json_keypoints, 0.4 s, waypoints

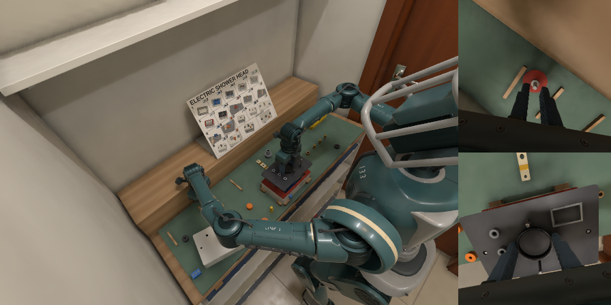R 397 11 141, -1 0 -100, -1 -100 0, 55. L 587 355 61, 0 0 -100, 37 -93 -1, 18. Base. Camera 48 534 936, 56 -38 -74, -66 -74 -13
{"right": {"points": [398.2, 11.2, 261.2, 397.5, 48.8, 141.2, 397.1, -26.5, 141.2]}, "left": {"points": [587.8, 354.6, 180.7, 594.3, 337.6, 60.6, 580.4, 372.8, 60.8]}, "base": [0.0, 0.0, 0.000]}

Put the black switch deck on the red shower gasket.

{"right": {"points": [398.4, 11.3, 251.8, 397.6, 44.1, 131.8, 397.3, -21.7, 131.9]}, "left": {"points": [587.7, 354.6, 180.7, 594.2, 337.6, 60.6, 580.4, 372.8, 60.8]}, "base": [-0.1, 0.1, 0.000]}
